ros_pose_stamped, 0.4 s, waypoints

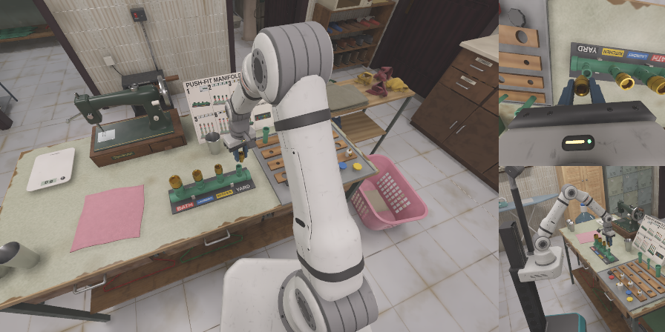R 554 191 165, 0 -1 -100, -55 83 0, 27. Camera -1 151 805, 62 1 -78, 1 -100 0
pose: {position: {x: 0.5537, y: 0.1913, z: 0.1646}, orientation: {x: 0.288, y: -0.958, z: 0.003, w: 0.001}}
gripper: {position: 0.0272}

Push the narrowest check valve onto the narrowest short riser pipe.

pose: {position: {x: 0.5480, y: 0.2020, z: 0.1513}, orientation: {x: 0.288, y: -0.958, z: -0.002, w: 0.002}}
gripper: {position: 0.0173}
